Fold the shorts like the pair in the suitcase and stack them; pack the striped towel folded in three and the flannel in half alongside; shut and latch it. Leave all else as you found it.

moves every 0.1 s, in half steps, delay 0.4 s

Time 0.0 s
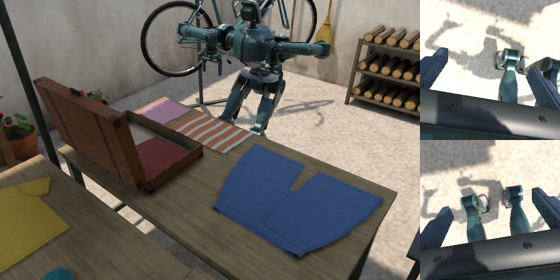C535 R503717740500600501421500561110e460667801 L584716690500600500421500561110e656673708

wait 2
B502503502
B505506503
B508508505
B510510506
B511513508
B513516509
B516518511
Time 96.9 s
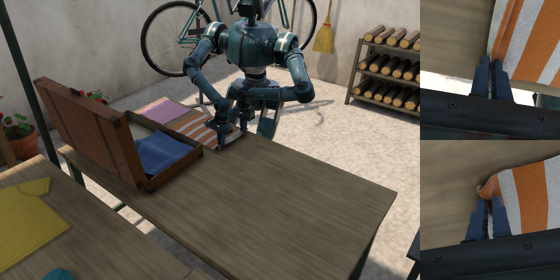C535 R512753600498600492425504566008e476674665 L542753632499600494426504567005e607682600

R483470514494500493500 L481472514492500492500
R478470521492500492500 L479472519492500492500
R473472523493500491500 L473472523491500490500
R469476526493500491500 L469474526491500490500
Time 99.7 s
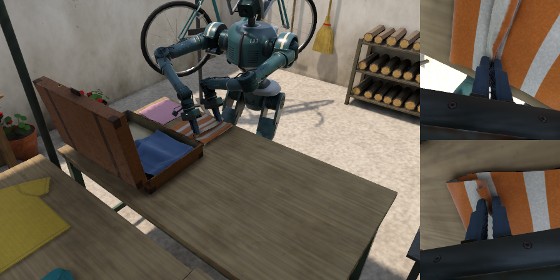C535 R482753626527590465433544560008e435675707 L511753658529590467433543560004e546680625

R500494500501500503500 L499494502
R497498501503500503511 L497496503503500503515
R493500506508500508500 L493500506508500508500
R487502510513500515500 L489504510513500515500
R479506517518500519500 L479506517518500519500
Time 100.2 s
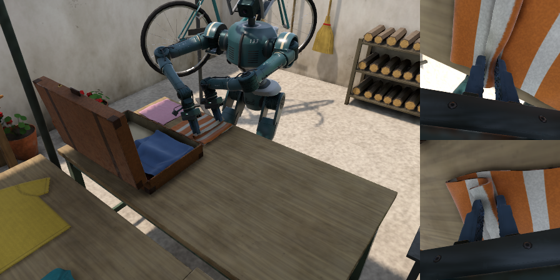C535 R482753626526590465433543560024e435674707 L511753658528591468432542560019e546680625

R472508525519500521500 L469506526519500521500
R464506532517500521500 L465506531518500519500e505506498
R461504533516500518503 L461506533516500518503e498506504
R458502536515500515500 L458502536514500517500
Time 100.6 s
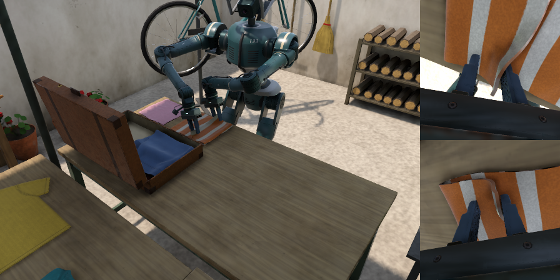C535 R479753628519594472430533563030e435673705 L509753660521594474430533563030e548680623

R458500536513500515504 L458500536511500514503
R459490534510500511500 L461490535509500510500
R464482532508500508503 L466482533508500508500
R465476531506500507500 L469476530506500507500
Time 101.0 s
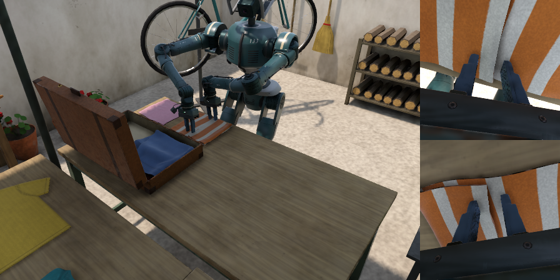C535 R472754635506599484426515566033e435669703 L501754666507599487426514566033e550681622

R468476528505500504500 L471476527506500507504
R470482524505500504500 L472480525504500506500
R473490523503500503500 L473490523503500503500
R475498522 L475498522
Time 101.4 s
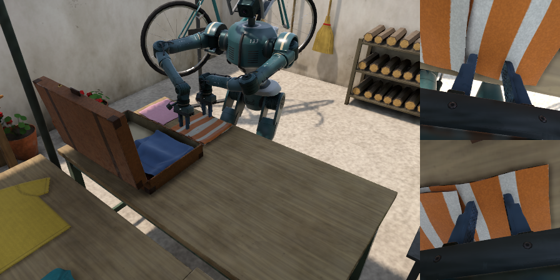C535 R463751642498600491425505566038e433666707 L493751674500600493425505567035e547683625

R473504521502500501500 L476506520
R476508520e495492515 L476510520
R479512517e495496515 L479510517e486498522
R489506510 L489506510
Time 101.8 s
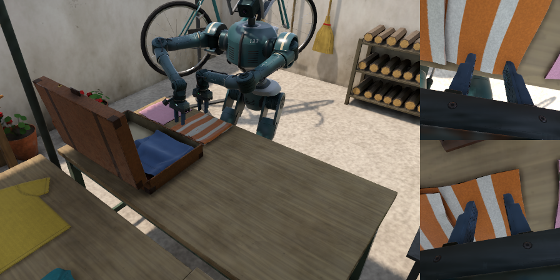C535 R457748647495600493425501567038e431664713 L487748679497600496425500567039e544682629

hold
R500502500
hold
hold
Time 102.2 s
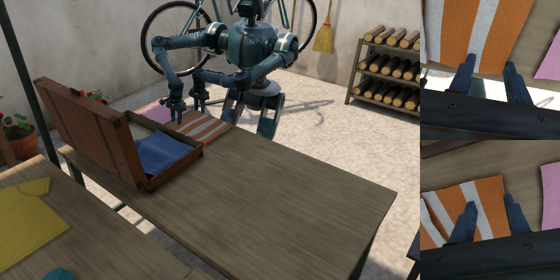C535 R452750651495600494425500566038e430663717 L483749683497600496425500567039e540683634

hold
R503504499 L498506499
R505512498 L497514501
R505520498499500502500 L497522501
R504524500 L498526499
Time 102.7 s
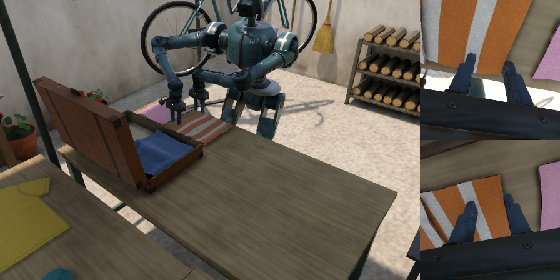C535 R452750651495600494425500566038e430663718 L483750683497600496425500567039e540683635

R502528501 L498528499
R500528500 L499528502
R500524500 L500522500
R500518500 L500516500
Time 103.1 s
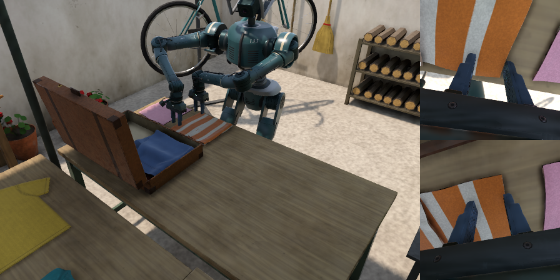C535 R453752651495600494425500566038e430664717 L482752683497600496425500567039e540684636

R500510500
R500510500
hold
hold
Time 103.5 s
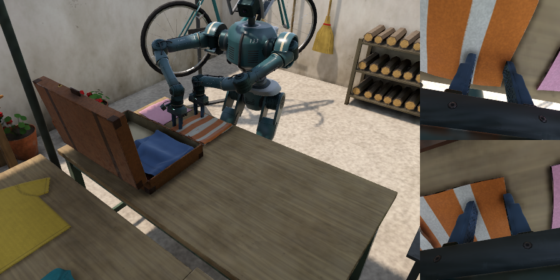C535 R453758651494600494425500566038e431667715 L482757683497600496425500567039e540687637

R501510498500500500496 L501512498502502501494
R503510497500500500490 L503512497502502501490
R504510495500500500490 L504512495
R503510499501502498495 L505512493501500498494
R503510499 L507512494
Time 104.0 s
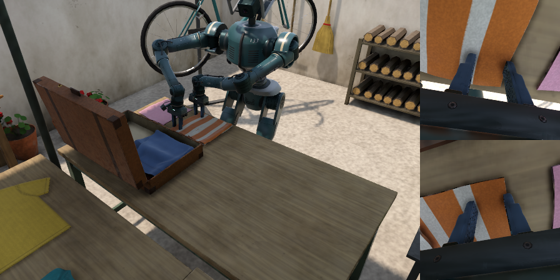C535 R453758651494600494425500566038e431667715 L482757683496600496425500567039e540687637

R503510497500500500494 L507512494498498499495
L508512492
R503510497500500500496 L507512494501500498495
R504510495 L508512492501500498500
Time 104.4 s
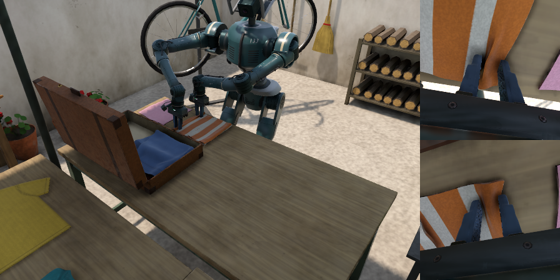C535 R454758650495600494426500567024e431667714 L483757683496600497426499567024e541687636

R505510498500500500495 L507512494501500498496
R506510496 L508512492
R503510497503500499497 L508512492500500500496
R506510496 L508512492
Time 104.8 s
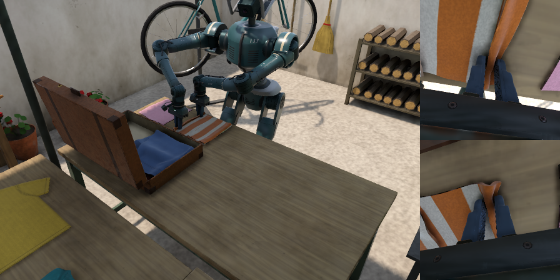C535 R455758650494600493426500567015e431668714 L483757682496600497426499567014e541687635

R506510496500500500500 L508512492
L508512491
R503510497 L508512491
hold
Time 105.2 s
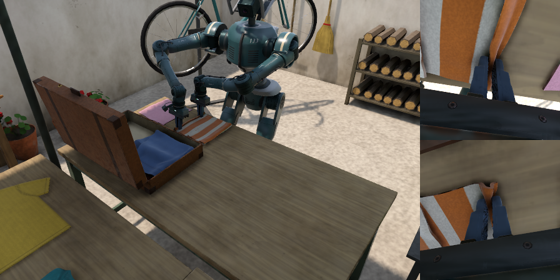C535 R456758649494600494426500567009e432668713 L484757682495600497426499567008e542687634

hold
hold
R503498497502500501500 L505500493
R506484496 L508488492502500501500
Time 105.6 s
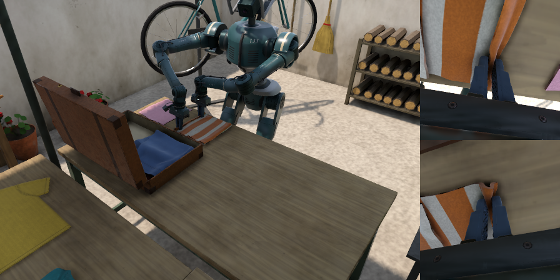C535 R456758648494600494426500567009e432668712 L485757681495600497426498567008e543687633

R507474494503498503500 L507478494
R505466493502500505500 L506470496503500503500e506480481
R508468492503500503500 L506468496505500504500
R508470492505500504500 L508470492505500504500
R511468490505500504500 L510470491505498504500
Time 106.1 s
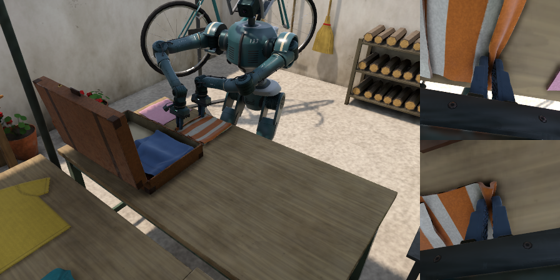C535 R457757648494600495426499567008e432667711 L486756680495600497426498567008e544687632

R515468487506500507500 L513470490505498504500
R517468486506500507500 L515468487506500507500
R521468481508500508500 L521468483508500508500
R526468476508500508500e522478455 L527468479508500508500e520494478
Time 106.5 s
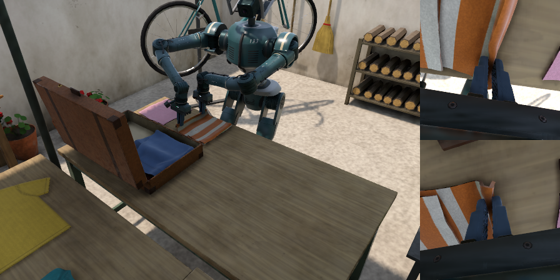C535 R458750646490600497426495567008e433664709 L487750679492600500426494567007e546683627

R531470474508500508500 L531472474508500508500e545488456
R534478473509500510500 L532478471509500508500
R534484471509500510500 L535484469509500508500
R535494469509500510500 L537494470509500508500
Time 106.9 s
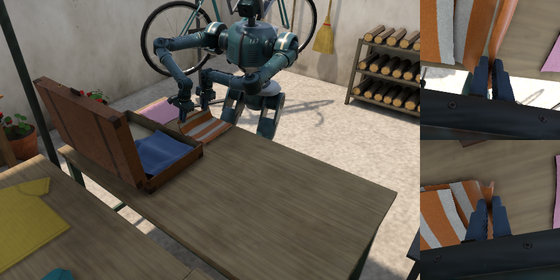C535 R462743643486599502426488566008e435660703 L490743676487599504426488566007e551681621

R535502469509500510500 L537502470510500511500
R537508470509500510500 L535508469510500511500
R535512469509500510500 L534512471509500510500
R532514471509500508500 L534514473509500508500
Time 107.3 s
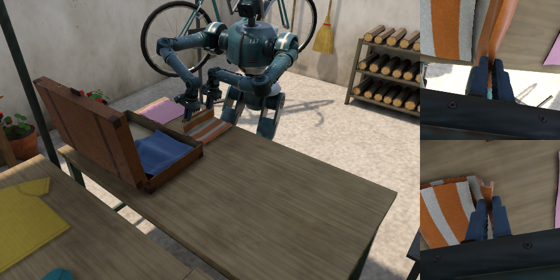C535 R469738637479597508427479565008e442657691 L497738670481598510427479565007e562680612

R531514474509500508500 L531514474508500508500
R527516479507500509500 L527516477508500508500
R521518481505500509500 L523518482508500508500
R519520482506500507500 L520522485508500508500
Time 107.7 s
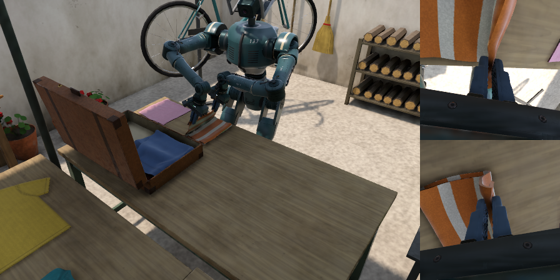C535 R477739631471595514429469563008e452659680 L505739663473595517429469563007e577682605

R518524484506500507500 L517524486506500507500e541506496
R515526487506500507500 L515526487505500504500
R514526489504500506500 L514524489505500504500
R511526490504500506500 L513526490506500507500
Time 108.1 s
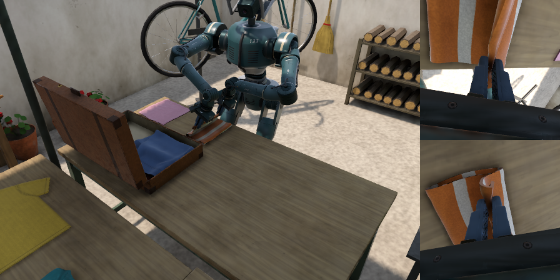C535 R482742626465592520432461562008e461663671 L511742658467592523431461561007e590685602

R510524491505500504500 L511524490504500506500
R507514494 L507516494
L503506499502500501500
hold
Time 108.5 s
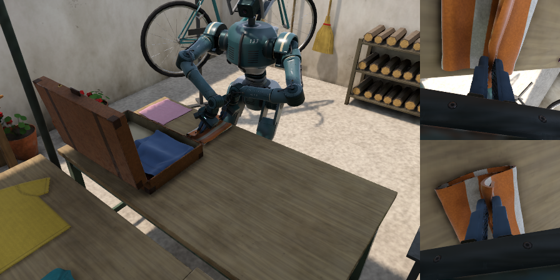C535 R486747623461589524434455560008e470667667 L514747656463589526433455560007e598687602

hold
R501500498498500499504 L500498500499500497505
R501498498498500499513 L500498500497500497514
R501498498497500497500 L501498498497500497500
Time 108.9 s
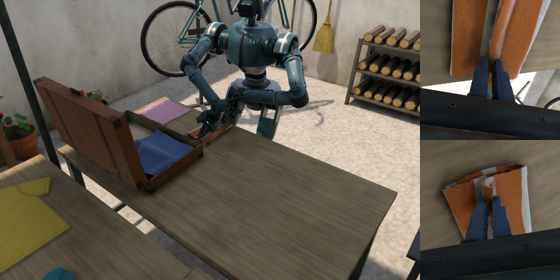C535 R487751622459588526435452559008e474670665 L516751654461588528435452559007e602689602

R503498499496500494509 L503498497495500496509
R506500496492500492500 L506500496492500492500
R510502491488500488500 L510502491489500486500
R519504482482500481500 L519502482483500479500
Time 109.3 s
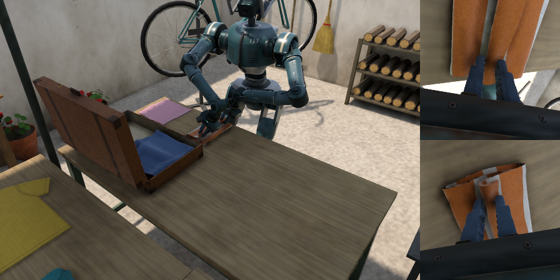C535 R487750621459588525435453559021e474670665 L516751654462588528434453559021e601689602

R529504473478498475500 L529502473478500475500
R539502467478498475500 L539502467478500475500
R545500463480500476503 L545500463479500478503
R539498467483500479500 L539498467482500481500e492474494
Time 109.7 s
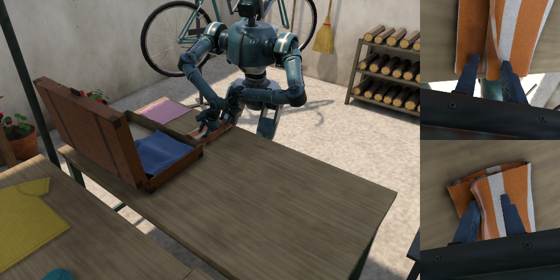C535 R489750620465592520432461562030e470669667 L517751653467592523431460561030e599687602

R526494476485500485504 L526496476486500483505
R514484489488500488500 L514486489489502486500
R503476497491500490503 L506476496491500490500
R500472500492500492500 L500472500494500493500
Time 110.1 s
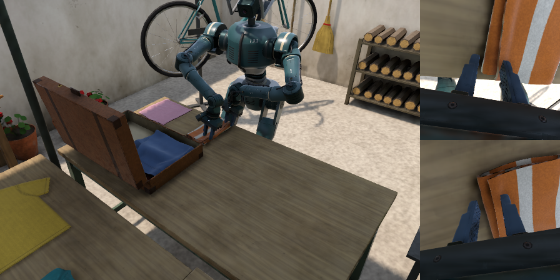C535 R495751615480598507427480565030e467670669 L523751647482598509427480565030e595683601

R500474500496500494500 L497474501496500494500
R500484500497500497500 L498482499497500497500
L500494500498500499503
hold
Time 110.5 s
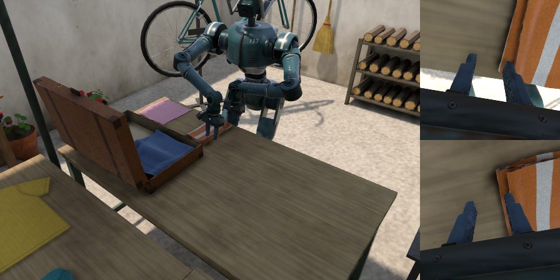C535 R500748611492600496426496567040e463669671 L528748643494600499426496567038e592678600

R500500500
hold
hold
R496498509503500499503 L509494493501504498500
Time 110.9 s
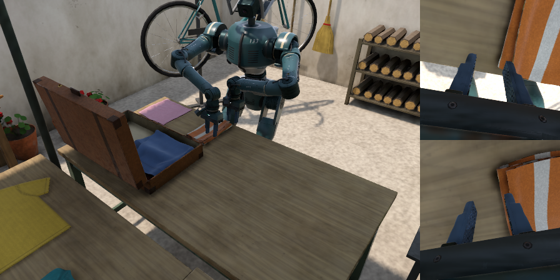C535 R500744611495600493426500567040e461667672 L528744643496600496426500567041e589676600

R494494519503500499505 L519488486501506498503
R493494525503500499500 L524484480503508499500
R493494532503498497503 L529482478503510499500
R492496538504498495500 L535480474501512498500
R491496542504500495505 L540476469502514496505
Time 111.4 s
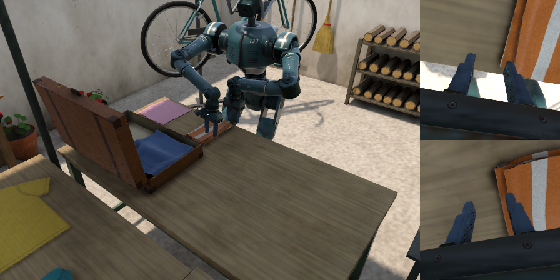C535 R499744612495600494426500567045e460667673 L530744642497600497427500568041e590676600

R493496547506500496500 L545472463503516497500
R494498550506498496504 L548470460503520497500
R496500549 L547470457502522496500e565464502
R499504548503500497503 L543470457502526496500
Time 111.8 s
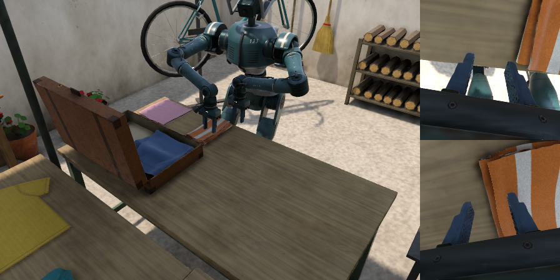C535 R498743619497600497425500566052e455666676 L536740637498600498433500574048e599672598

R501512542 L534472456501528498500
R503518538 L527476453500526500500
R503520532e491502511 L519480456500524500500
R502520525500500500503e495502507 L515482461501520498500
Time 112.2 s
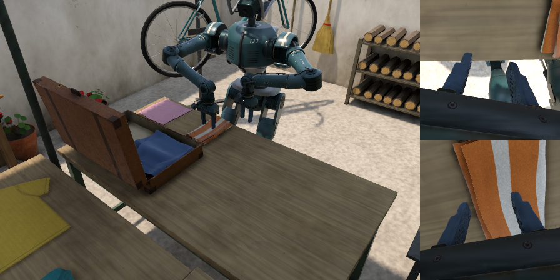C535 R497742629499600499424500566060e449665682 L546733628500600500445500583049e613666598

R504518521 L511486465501518498500
R504514517 L508490473500514500500
R502508510 L505494485
L502496495498502499500
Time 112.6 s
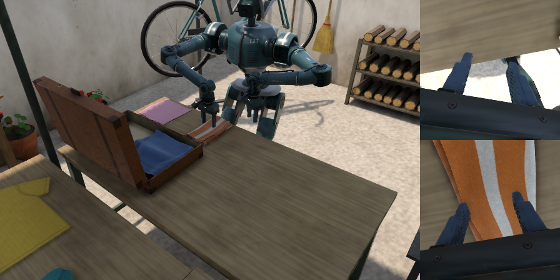C535 R497746637500600500425500566063e446666686 L552728619500600501462499592049e624662600

hold
hold
R500506500
R500514500
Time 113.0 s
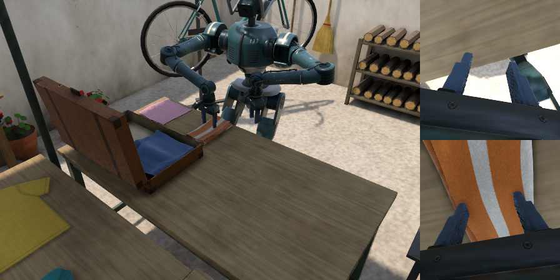C535 R498748640500600500425500566063e445667687 L553726614500600501469499595049e627661601

R500524500
R498528499
R500530500
R500530500
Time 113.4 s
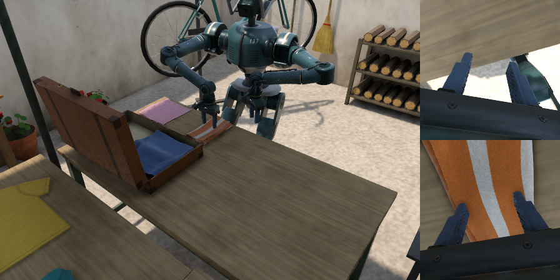C535 R498749640500600500425500566063e445667687 L553726614500600500469500595049e627660601

R500526500499500502500
R500520500
hold
hold
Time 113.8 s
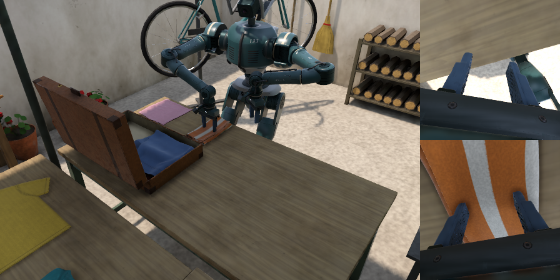C535 R498755640500600501425500566063e446671686 L553726614500600500469500595049e627660601

R499514502500500500490
hold
hold
hold
R499514502501500498490
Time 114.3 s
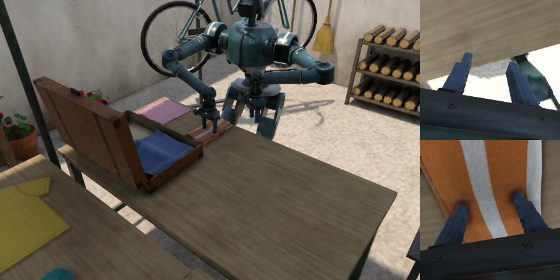C535 R498757640499600500425500566063e447672686 L553726614500600500469500595049e627660601

R499514502501500498490
hold
R498514504502500501500
R498514504502500501490
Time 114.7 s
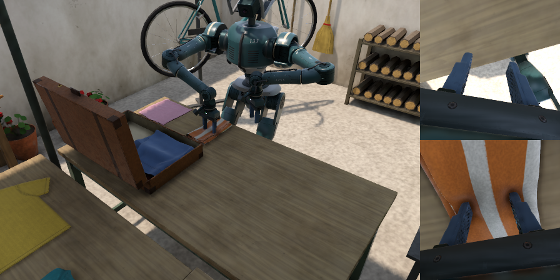C535 R498757640499600500425500566053e447672686 L553726614500600500469500595049e627661601

R498514504502500501490
hold
hold
hold
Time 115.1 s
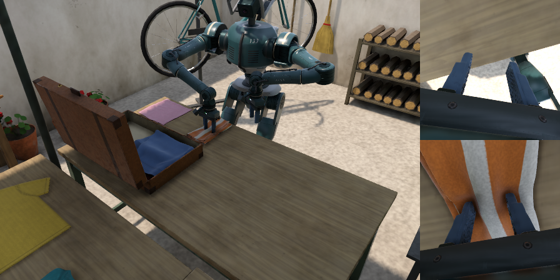C535 R498757640500600500425500566044e447672686 L553726614500600500469500595049e627661601

hold
hold
R500500500500500500500
hold
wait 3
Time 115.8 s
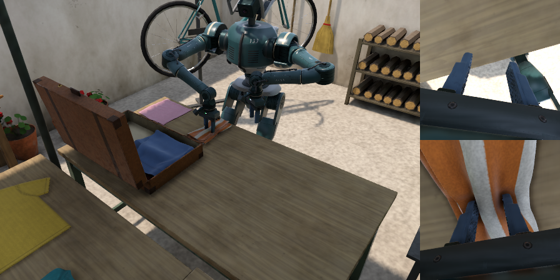C535 R498757640499600500425500566035e447672686 L553726614500600500469500595049e627660601

R499512502
R498518504501500498500
hold
hold
R498514504502500501490
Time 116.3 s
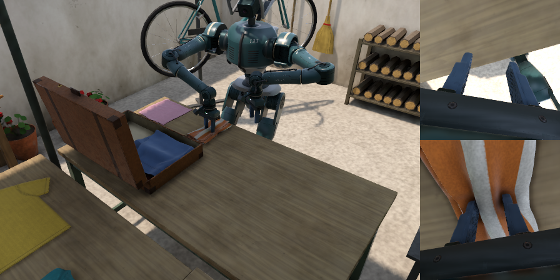C535 R498756640499600500425500566034e447672686 L553726614500600500469500595049e627660601

R498514504502500501490
hold
R498514504503500499497
hold
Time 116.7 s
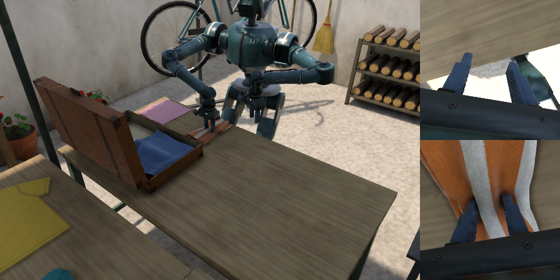C535 R498757640500600499425501566034e447672686 L553726614500600500469500595049e627660601

hold
R498514504500500500490
R498514504500500500490
R498516504502500501494
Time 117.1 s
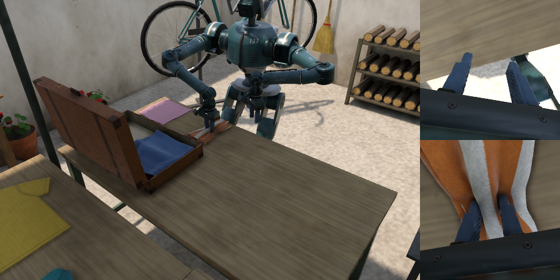C535 R498757640500600500425500566025e447672686 L553726614500600500469500595049e627661601

hold
R498516504502500501492
R498516504502502501492
R498516504502502501493
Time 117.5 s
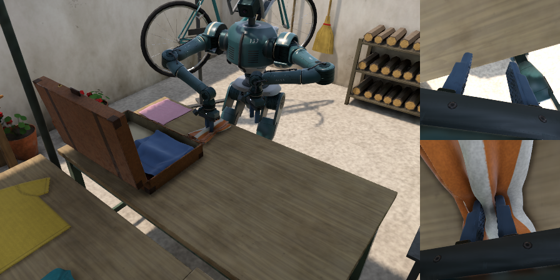C535 R498757640500600499424501566017e447672686 L553726614500600500469500595049e627660601

R498516504502500501493
R498516504503500499494
hold
hold
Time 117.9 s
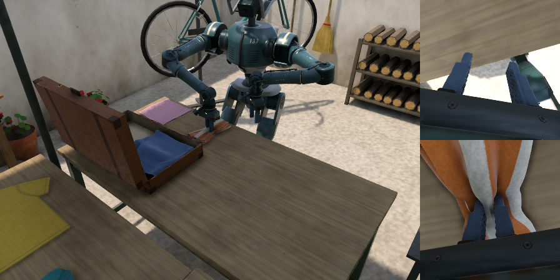C535 R498757640500600500425500566013e447672686 L553726614500600500469500595049e627660601

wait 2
R498502504
R498486504
R498474504
R499466502
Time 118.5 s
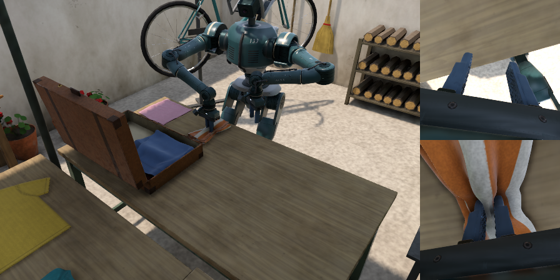C535 R498757640500600500425500566013e447672686 L553726614500600500469500595049e627660601

R500462500
R500462500
R500460500
R500460500
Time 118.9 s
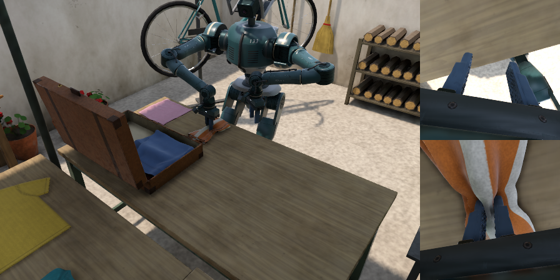C535 R498753640500600501425500566012e446671687 L553726614500600500469500595049e627661601

R500460500500508500500
R497458497500518500500
R494456493500526500500
R491454492502530501500
